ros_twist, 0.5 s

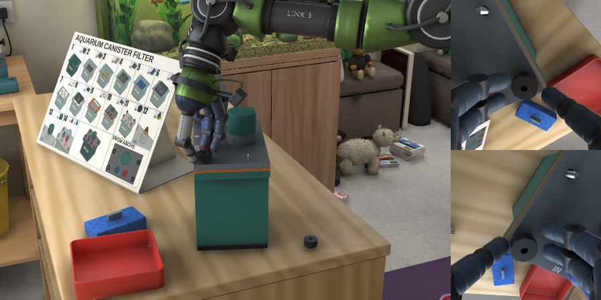R 709 -98 205, -6 14 -99, -65 74 14, 31, tips 0 -25 144, 12 23 146, -12 23 146. L 710 78 213, -2 -15 -99, 53 84 -14, 31, tips 0 23 144, 12 -23 146, -12 -26 147. Base. Camera 666 1128 672, 0 -92 -40, -100 0 -2

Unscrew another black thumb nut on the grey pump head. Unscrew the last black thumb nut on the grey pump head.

right_twist: {linear: {x: -0.013, y: -0.004, z: -0.014}, angular: {x: -0.02, y: 0.05, z: -1.02}}
right_gripper: {position: 0.034}
right_thumb: {thumb_x: 0.000, thumb_y: 0.004, thumb_z: 0.001}
right_index: {index_x: 0.000, index_y: 0.001, index_z: 0.002}
right_middle: {middle_x: 0.000, middle_y: 0.000, middle_z: 0.000}
left_twist: {linear: {x: -0.003, y: 0.000, z: -0.010}, angular: {x: 0.02, y: -0.01, z: -1.59}}
left_gripper: {position: 0.034}
left_thumb: {thumb_x: 0.000, thumb_y: -0.003, thumb_z: 0.001}
left_index: {index_x: 0.000, index_y: 0.002, index_z: 0.002}
left_middle: {middle_x: 0.000, middle_y: 0.000, middle_z: 0.000}
cmd_vel: {linear: {x: 0.000, y: 0.000}, angular: {z: 0.000}}
